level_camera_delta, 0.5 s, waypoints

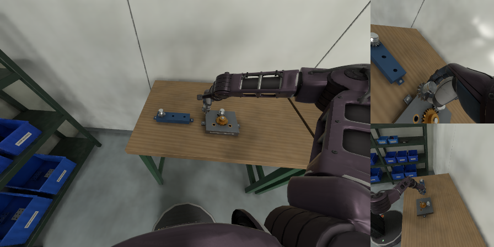R 104 410 440, -1 100 0, -11 0 99, 18, tips 13 24 104, 20 56 105, 5 54 104, -8 36 47, -18 35 43. Base. Head -8 51. Camera 551, 0 78 63, 100 0 0

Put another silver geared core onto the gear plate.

R576504481499505500485t503525490i498484494m500490496r500500500l500500500 B500500500
